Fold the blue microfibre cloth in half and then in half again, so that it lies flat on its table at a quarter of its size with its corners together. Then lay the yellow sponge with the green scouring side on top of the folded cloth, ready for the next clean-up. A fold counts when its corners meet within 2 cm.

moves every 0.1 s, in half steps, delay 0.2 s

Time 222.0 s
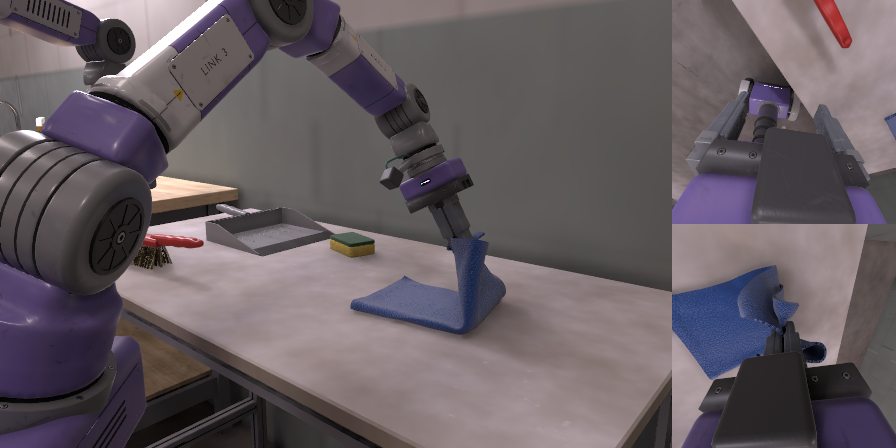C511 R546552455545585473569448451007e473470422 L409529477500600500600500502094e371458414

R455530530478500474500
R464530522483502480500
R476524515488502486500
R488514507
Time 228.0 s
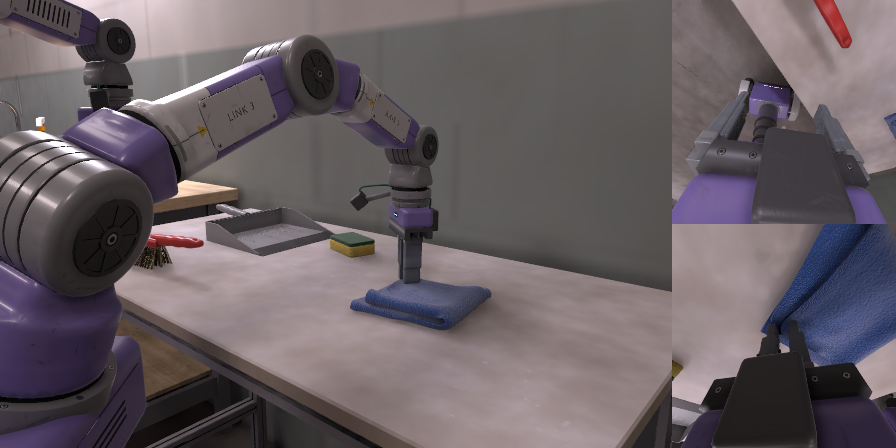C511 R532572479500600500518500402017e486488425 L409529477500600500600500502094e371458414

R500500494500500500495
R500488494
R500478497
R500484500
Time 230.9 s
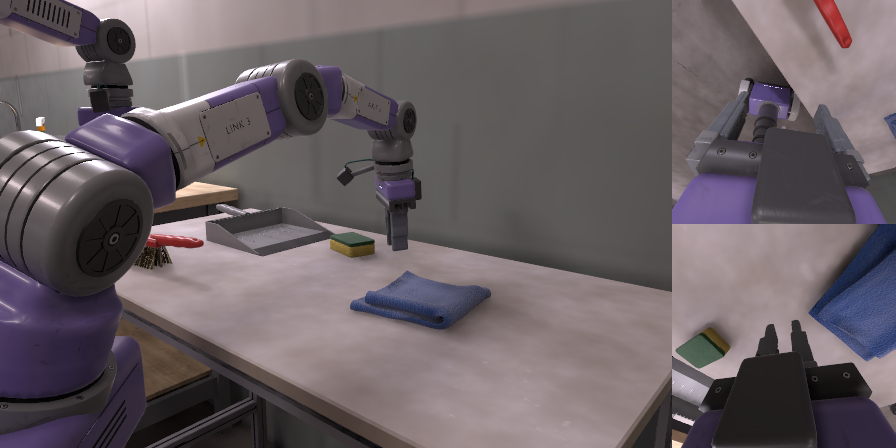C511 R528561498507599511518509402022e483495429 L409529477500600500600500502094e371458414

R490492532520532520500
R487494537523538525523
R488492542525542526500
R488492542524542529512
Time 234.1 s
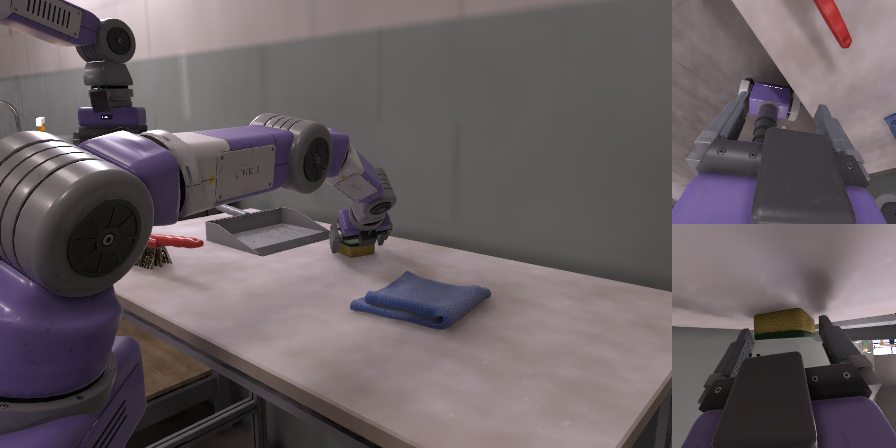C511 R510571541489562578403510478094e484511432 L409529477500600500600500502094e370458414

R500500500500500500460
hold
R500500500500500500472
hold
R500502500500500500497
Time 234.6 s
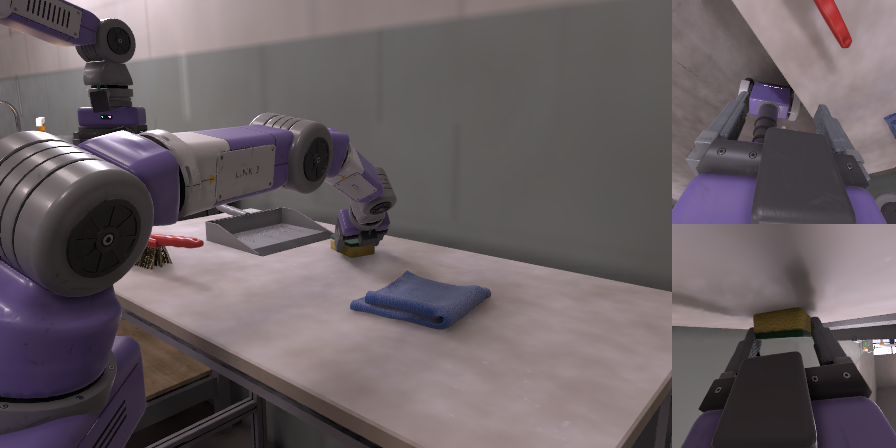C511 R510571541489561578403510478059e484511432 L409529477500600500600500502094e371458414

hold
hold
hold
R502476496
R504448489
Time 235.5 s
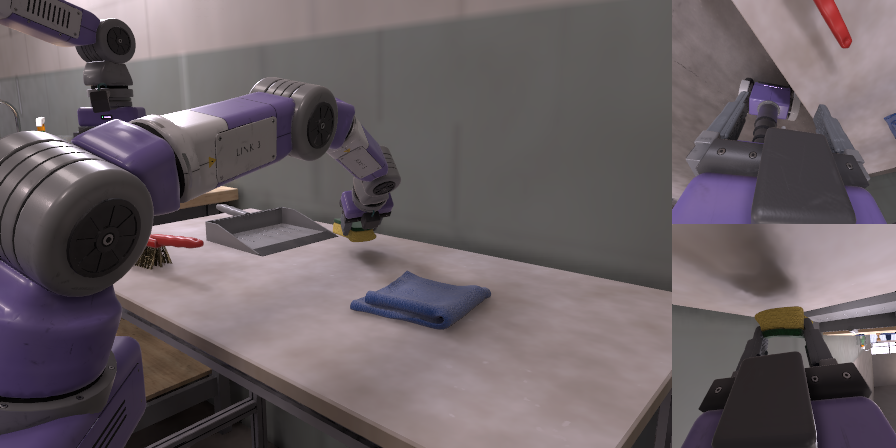C511 R513556534487561578404511475052e488495426 L409529477500600500600500502094e371458414

hold
hold
hold
R510498471500496500497
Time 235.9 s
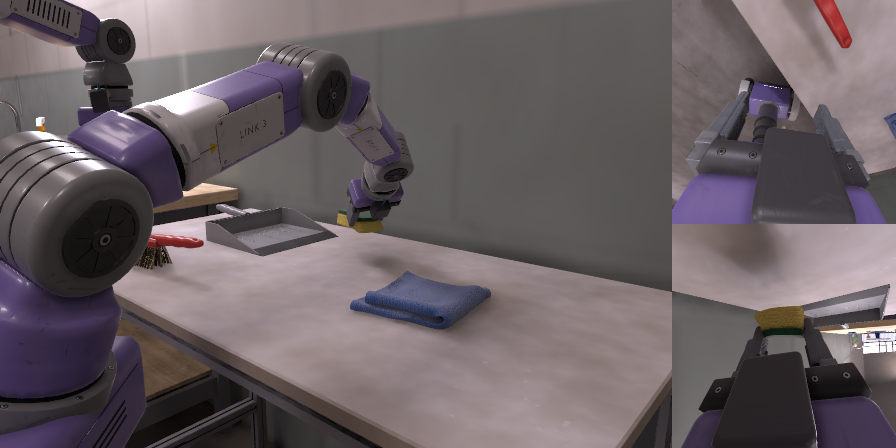C511 R514554530485561578404511473052e490491423 L409530477500600500600500502094e371458414

R521498441500490500495
R533496412500486500500
R536498397500482500500
R538498390500480500500
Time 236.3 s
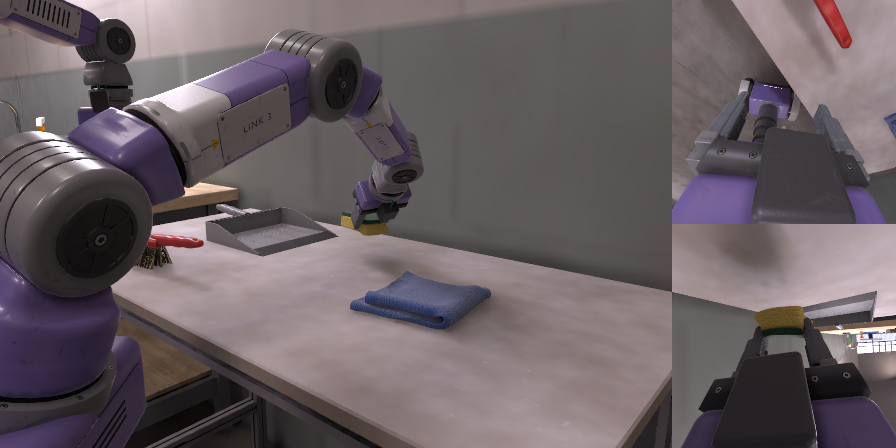C511 R518554518480561576406511467048e496485415 L409529477500600500600500502094e371458414

R537498388498480501500
R536498391498482501500
R523498431500488500500
hold
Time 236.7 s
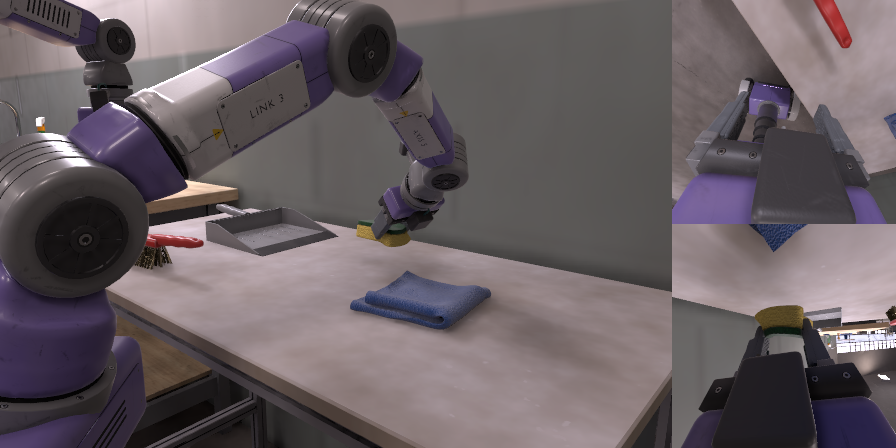C511 R526553494470561573412511454048e503479402 L409529477500600500600500502094e370458414

hold
R500500500500500500500
hold
R504500492500498500495
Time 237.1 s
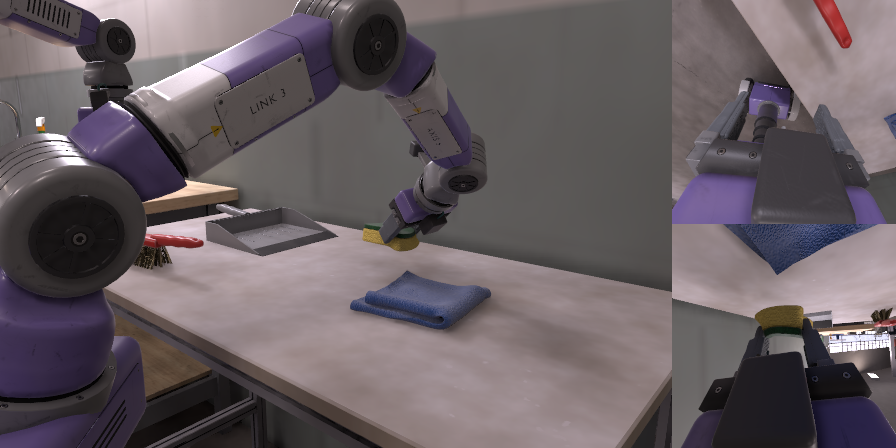C511 R527553491469561573413511453048e504479400 L409529477500600500600500502094e371458414

R509502474500496500500
R517504452500492500500
R523504434500488500500
R528506422498486501500
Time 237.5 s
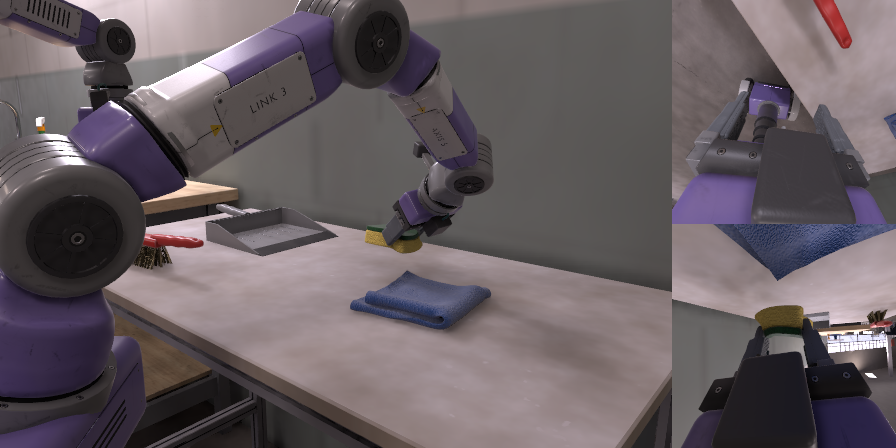C511 R529553485466561572414511450048e505478397 L409529477500600500600500502094e371458414

R528506419498486501500
R528512422500486500500
R517510449
hold
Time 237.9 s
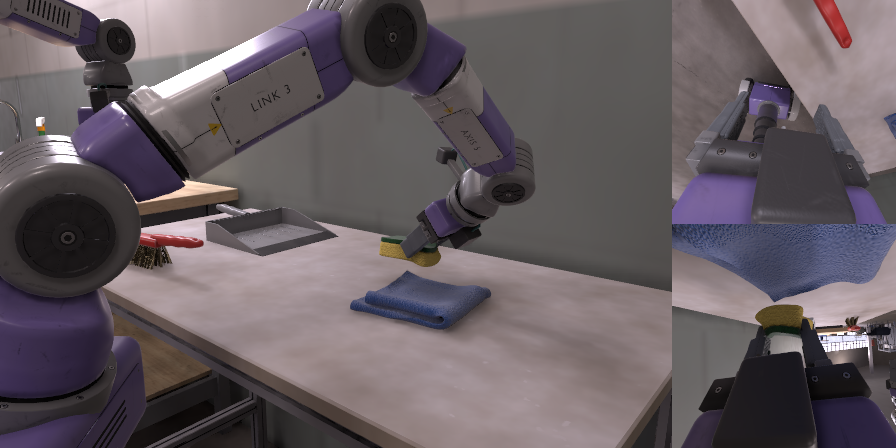C511 R535555468459561567420511441044e509479391 L409529477500600500600500502094e371458414

hold
R500500500
hold
R502504493500498500500
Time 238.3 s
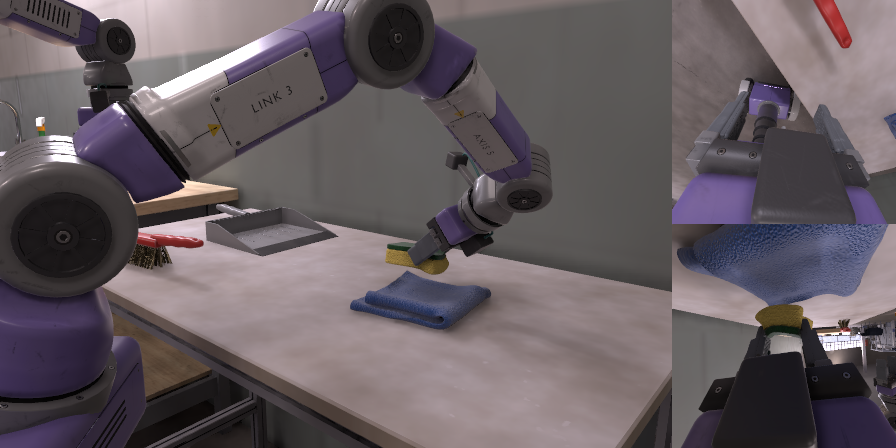C511 R536556466458561567420511440044e509479390 L409529477500600500600500502094e371458414

R508514478500494500500
R513526463498492501500
R513536466
R509538477
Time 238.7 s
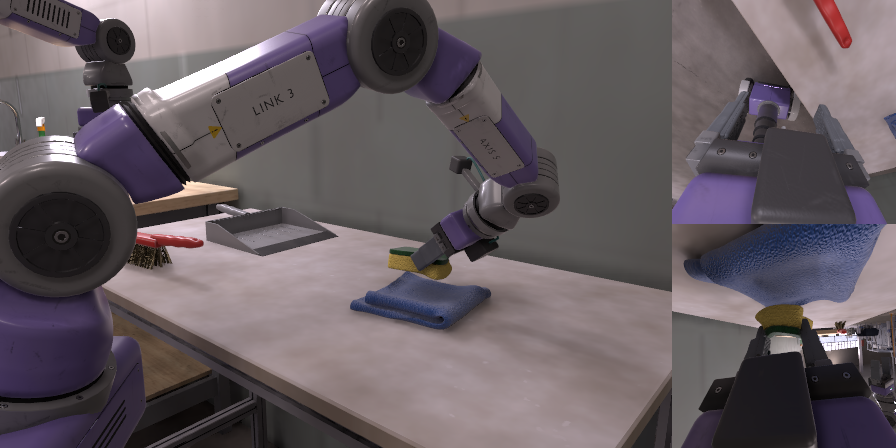C511 R538559461456561565423510437044e511482389 L409529477500600500600500502094e371458414

R502530490
R500520497500500500540
R500510500500500500540
R500504500500500500540
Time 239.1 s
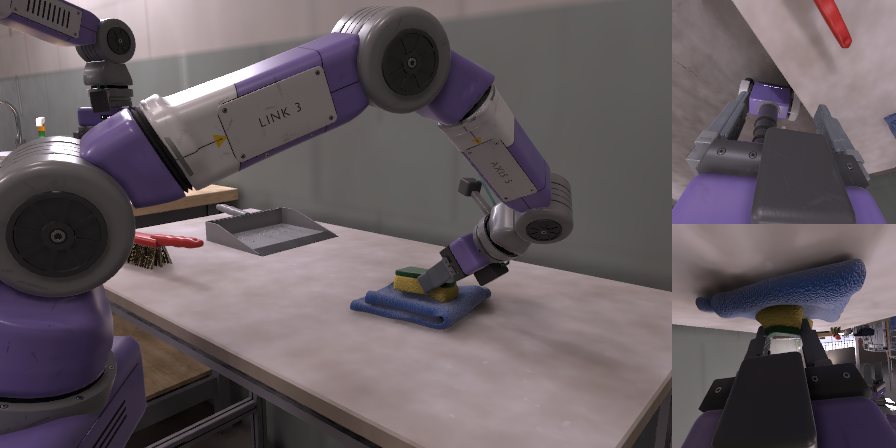C511 R539565458455561565423510437044e513485389 L409529477500600500600500502094e370458414

R500502500500500500540
R500502500500500500540
R500500500500500500530
hold
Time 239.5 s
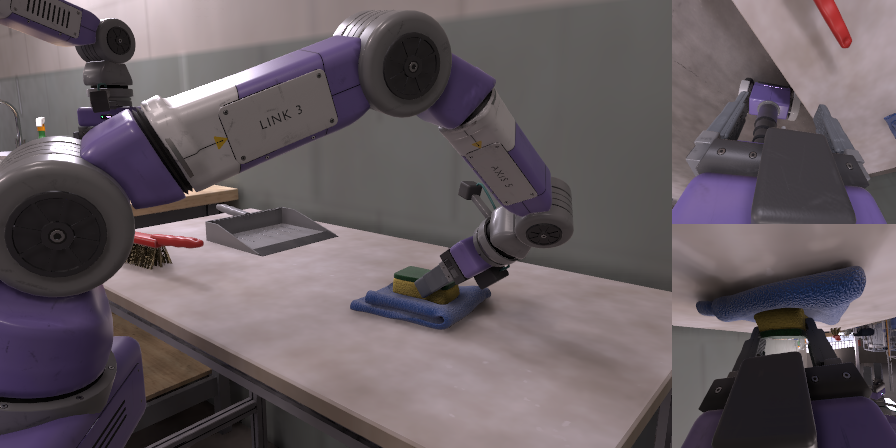C511 R539566458455561565423510437073e513486389 L409529477500600500600500502094e371458414

hold
hold
hold
R502476496
R504450489
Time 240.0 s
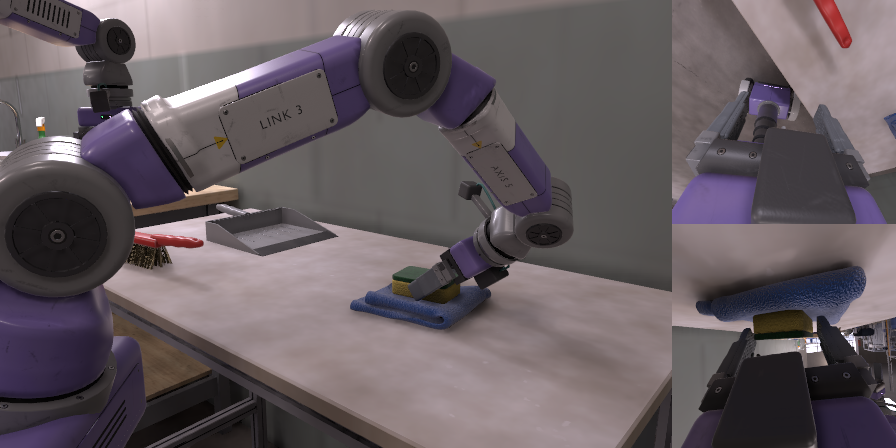C511 R539566458455561565423510437088e513486389 L409529477500600500600500502094e371458414

R499428477
R489418468
R475420458
R465428449
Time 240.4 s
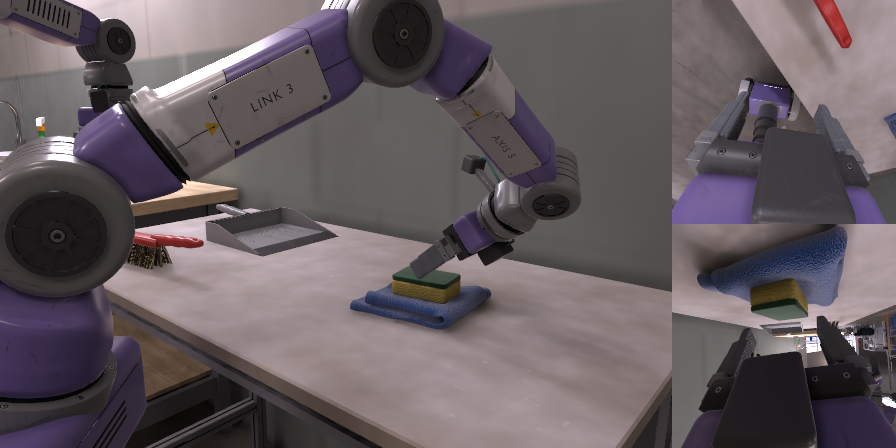C511 R538551453455561565423510437088e509475385 L409529477500600500600500502094e371458414

R458434444
R458438444
R465450456
R476464468
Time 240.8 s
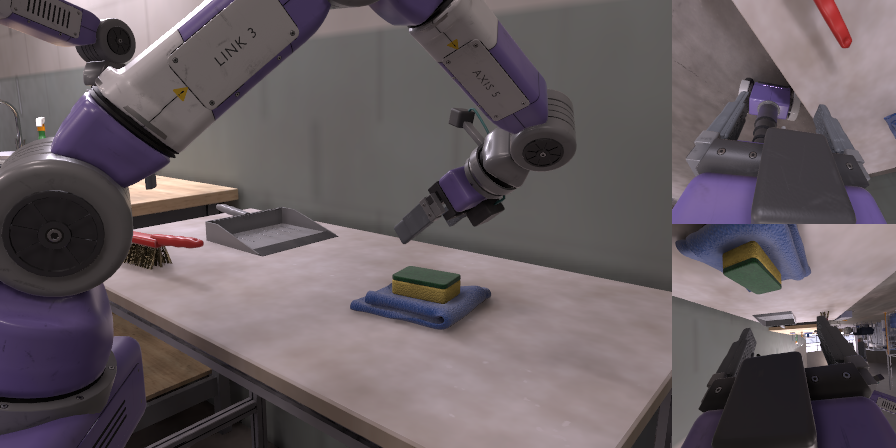C511 R530536441456561565423511437088e499460376 L409529477500600500600500502094e371458414

R489482483
R496494495
hold
hold
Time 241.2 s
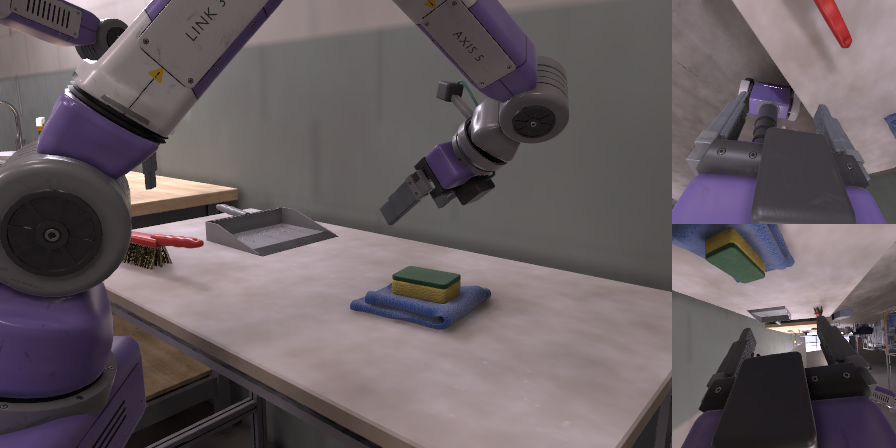C511 R526531437455561565423510437088e494455374 L409529477500600500600500502094e371458414

hold
hold
hold
hold
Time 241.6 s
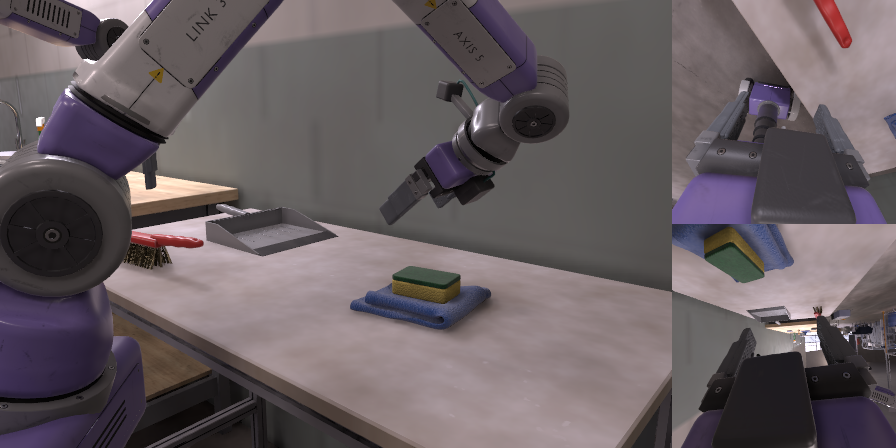C511 R526531437455561565423510437088e494455374 L409529477500600500600500502094e370458414

hold
hold
hold
hold
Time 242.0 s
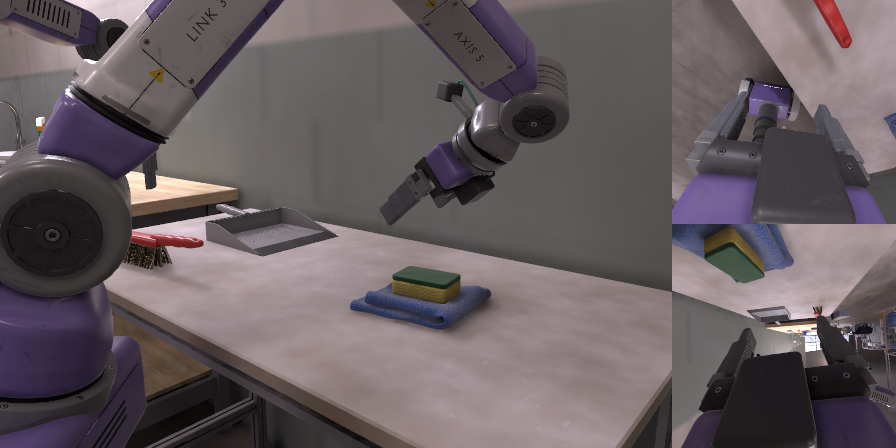C511 R526531437455561565423510437088e494455374 L409529477500600500600500502094e370458414

done
